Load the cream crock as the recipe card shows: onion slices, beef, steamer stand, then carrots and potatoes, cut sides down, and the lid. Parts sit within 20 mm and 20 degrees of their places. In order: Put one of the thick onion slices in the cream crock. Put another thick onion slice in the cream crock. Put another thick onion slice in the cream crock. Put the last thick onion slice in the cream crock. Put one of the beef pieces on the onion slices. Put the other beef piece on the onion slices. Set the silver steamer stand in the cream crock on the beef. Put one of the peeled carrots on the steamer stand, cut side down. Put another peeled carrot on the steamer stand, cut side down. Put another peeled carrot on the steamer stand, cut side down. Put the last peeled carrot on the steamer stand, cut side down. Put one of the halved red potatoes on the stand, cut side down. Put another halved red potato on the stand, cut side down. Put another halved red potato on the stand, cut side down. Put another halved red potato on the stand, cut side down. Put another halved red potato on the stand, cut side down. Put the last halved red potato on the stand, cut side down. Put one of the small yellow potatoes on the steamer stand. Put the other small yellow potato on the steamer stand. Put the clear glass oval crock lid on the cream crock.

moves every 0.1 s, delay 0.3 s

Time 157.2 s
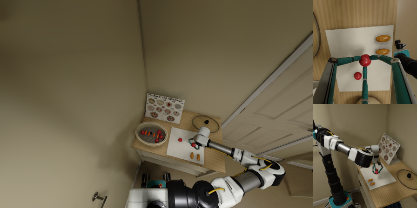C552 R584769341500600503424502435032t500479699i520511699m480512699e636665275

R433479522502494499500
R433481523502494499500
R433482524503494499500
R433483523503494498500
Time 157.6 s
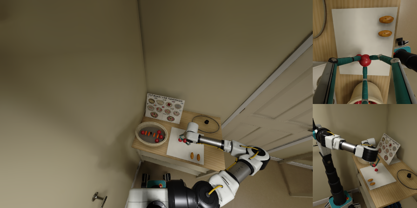C552 R565762348501600506428505431032t500479699i520511699m480512699e630666289

R433485523503494498500e453498550
R433486523503494498500
R432489523503494499500
R432491523503494499500
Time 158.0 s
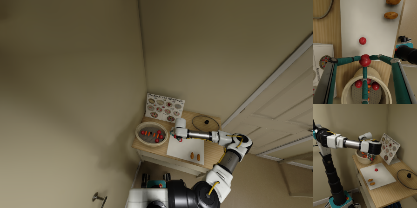C552 R541756357502600509433508426032t500479699i520511699m480512699e613667312

R431495522503494499500
R431497522503494498500i486494496m514490495
R431500522503495498500e436501530
R432504522503495498500
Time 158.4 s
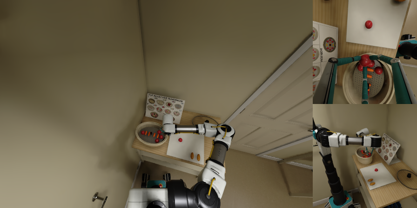C552 R522753365503599512438511422032t500479699i520511699m480512699e600667323

R433509523503495499500
R435515522503494499500
R441525520
R448533516502497499500
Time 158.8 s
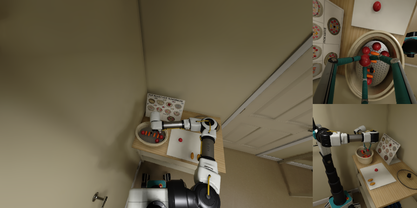C552 R498753374505599515444515419032t500479699i519512699m480512699e573668336

R463538510
R476538505
R489532501
R496524499
